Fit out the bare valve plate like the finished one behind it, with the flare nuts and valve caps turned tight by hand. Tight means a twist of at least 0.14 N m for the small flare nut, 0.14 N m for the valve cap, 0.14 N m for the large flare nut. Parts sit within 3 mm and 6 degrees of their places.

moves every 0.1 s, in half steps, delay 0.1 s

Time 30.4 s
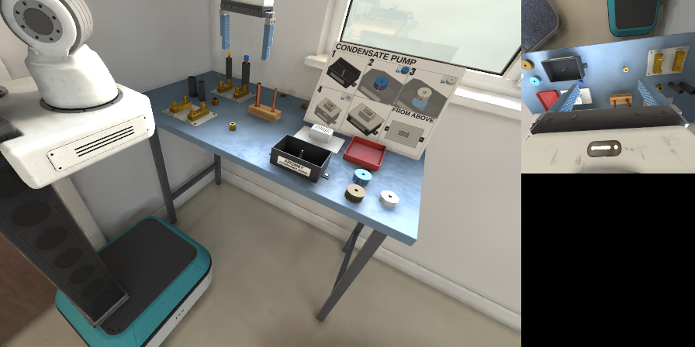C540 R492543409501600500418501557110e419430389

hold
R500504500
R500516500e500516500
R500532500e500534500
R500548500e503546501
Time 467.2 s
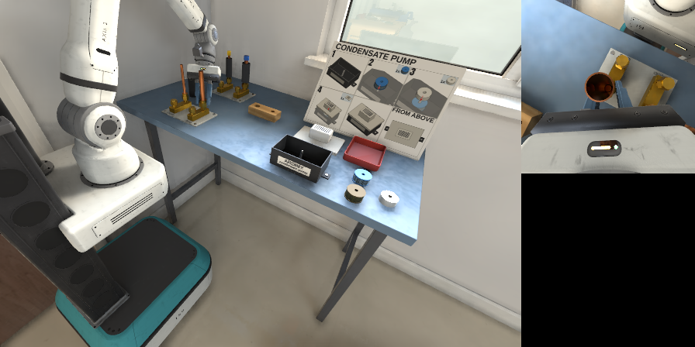C540 R455599453500587450400502502026e419491418

hold
R500500500500500500496
R500500500500500500505
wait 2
R500500500500508500500
R500500500500524500500
R500502500500536500500
R500502500500540500500
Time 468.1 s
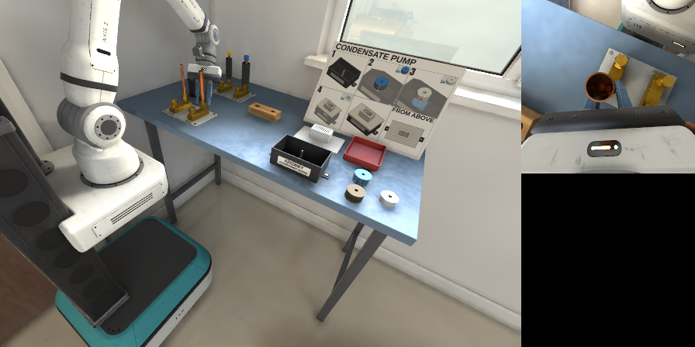C540 R454599453493587451401501517026e421492418

R500502500500540500500
R500502500500540500500
R500502500500540500500
R500502500500540500500
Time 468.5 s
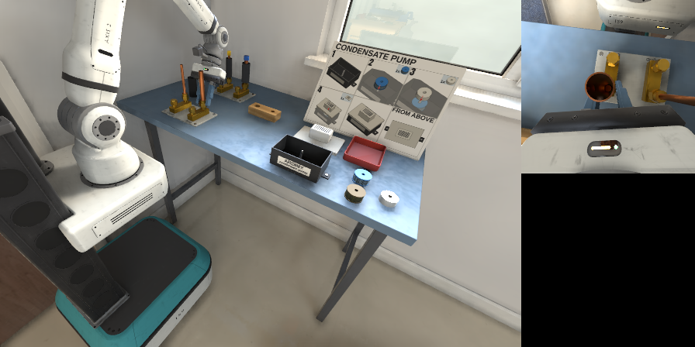C540 R454599453481587454409501541026e424493418

R500502500499540498500
R500502500499540498500
R502502499500540500500
R502502499500540500500
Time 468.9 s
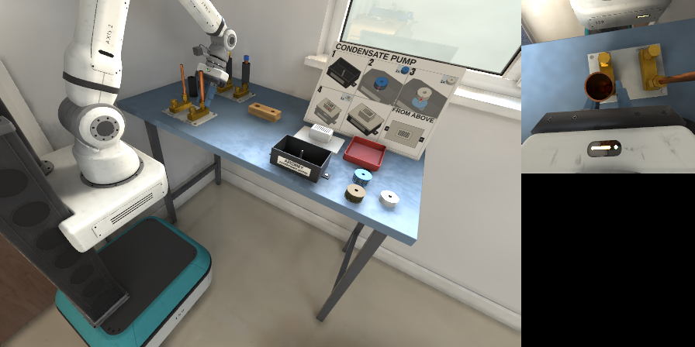C540 R454600453469587461424502565026e427493417

R502500499499540498500
R502502499499540498500
R502502499499540498500
R502502499499540498500
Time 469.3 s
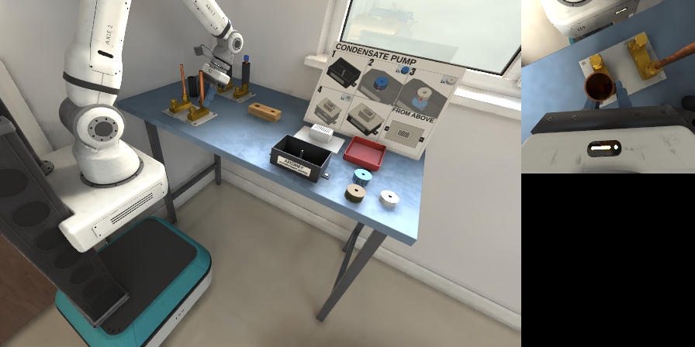C540 R454600453459587472445501584026e429492414

R502500499499540498500
R502502499499538498500
R502502499499538498500
R502502499499540498500
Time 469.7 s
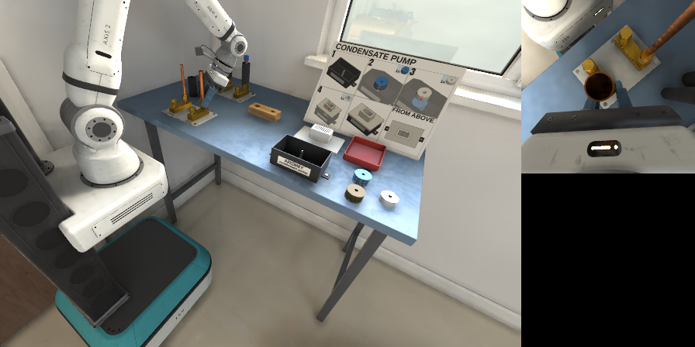C540 R454600454452587486474501596026e429491411

R502502499499540498500
R502502499499540498500
R503502498499540498500
R503502498497540499500
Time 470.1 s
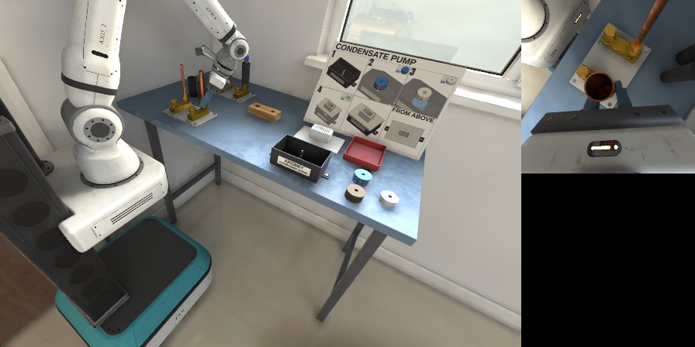C540 R454600454450587498499501600026e428490407

R503502498497540499500
R503502498499540498500
R503502498499540498500
R503502498497540499500
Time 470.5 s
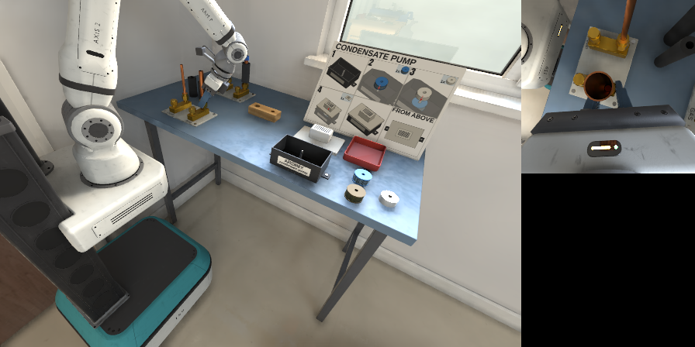C540 R455600454452587514530501595026e426488403

R503502496497540499500
R503502496499540498500
R503502496497540499500
R503502496497540499500
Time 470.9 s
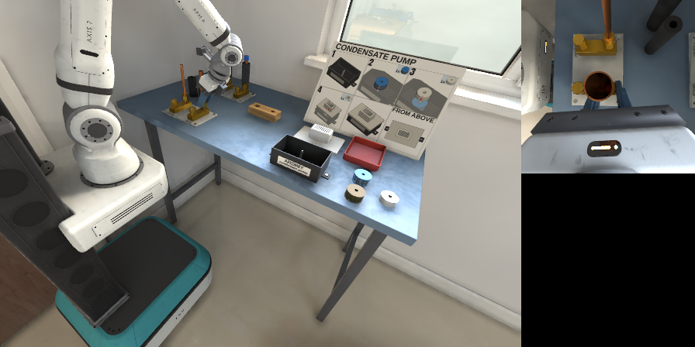C540 R455600454457587525553501585026e422487399

R503502496498540501500
R503502496498540501500
R503502496497540499500
R503502496497540499500
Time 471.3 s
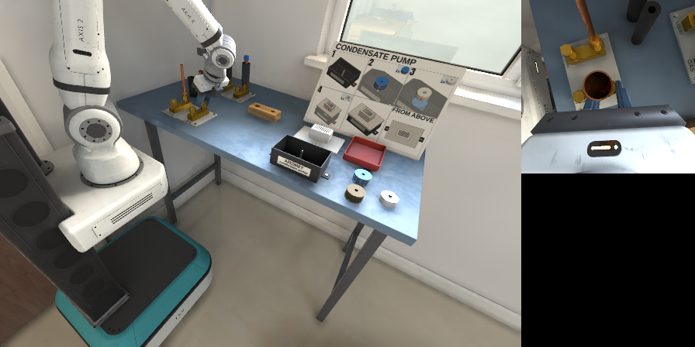C540 R455600455465586537575502567026e417485395

R503502496497540499500
R503502496497540499500
R502502495498540501500
R502502495498540501500
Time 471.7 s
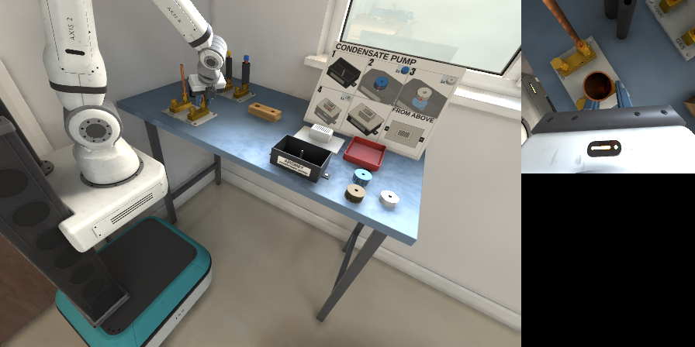C540 R455600454477586545590502543026e411484391

R502502495497540499500
R502502495497540499500
R502502495498540501500
R502502495498540501500
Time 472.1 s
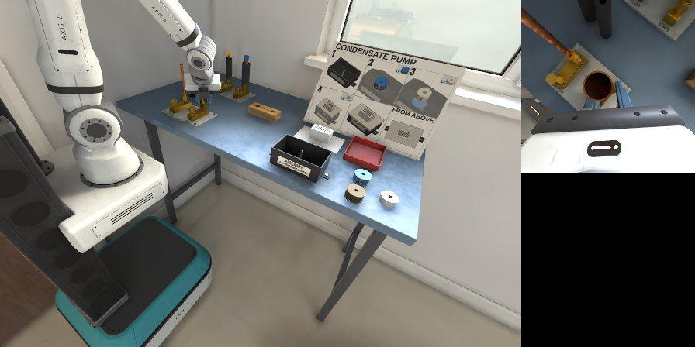C540 R456600454492586550599502512026e405483387

R502504495498532501500
hold
hold
hold
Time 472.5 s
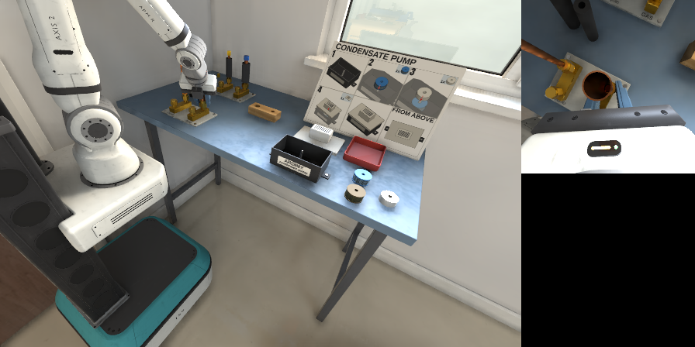C540 R456600454499586550600502498026e402483385

R500500500500500500500
hold
hold
hold
R502500499500500500515
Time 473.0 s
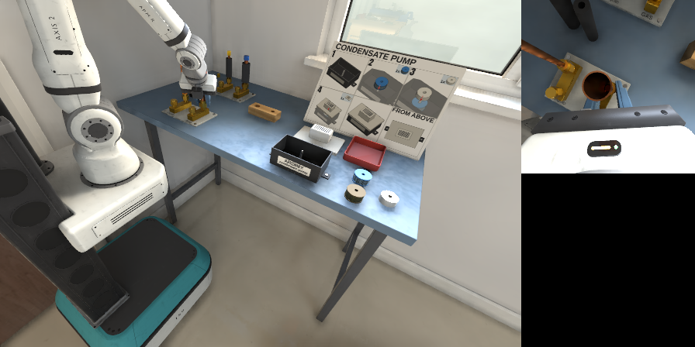C540 R456600454499586550600502498026e402483385

R502500499500500500514
hold
hold
hold
hold
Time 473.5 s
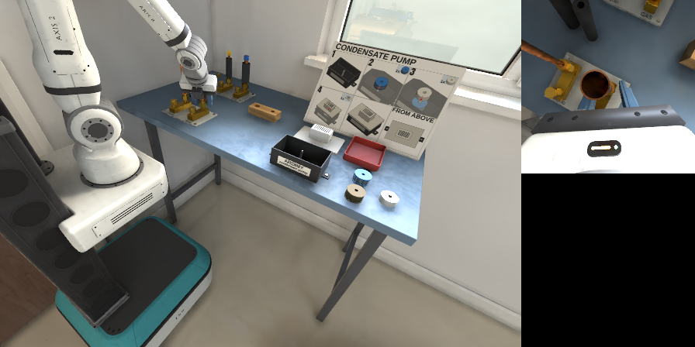C540 R456600454499586550600502498040e402483386

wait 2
R498500497498486501500
R497500495497470499500
R498500497498460501500
R497500499500460500500
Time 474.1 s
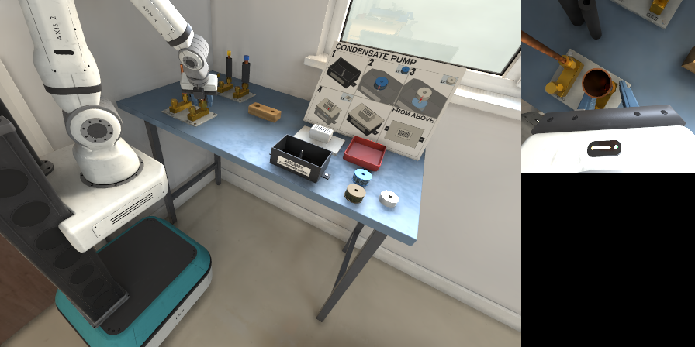C540 R456600454493587549599502511040e405483387

R498502501500460500500
R498502501500460500500
R500500500500460500500
R499500498500460500500
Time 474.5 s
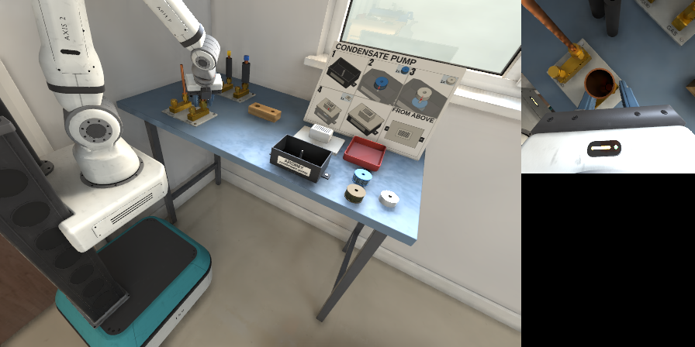C540 R455600454479587545592502539040e411484391

R499498498500460500500
R499500498500460500500
R499500498500460500500
R497500499500460500500
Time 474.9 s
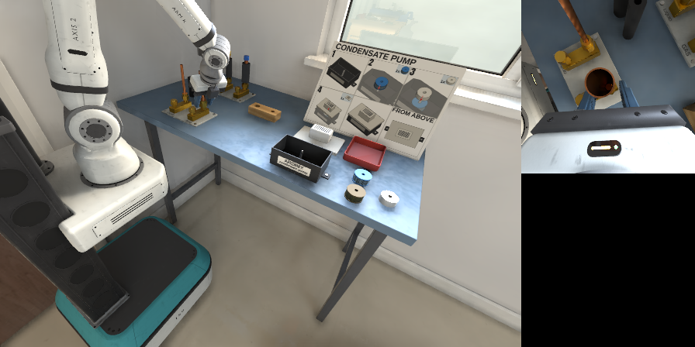C540 R455600454466587536575502567040e417485395

R500500500500460500500
R500500500500460500500
R502500499500462500500
R502500499500462500500
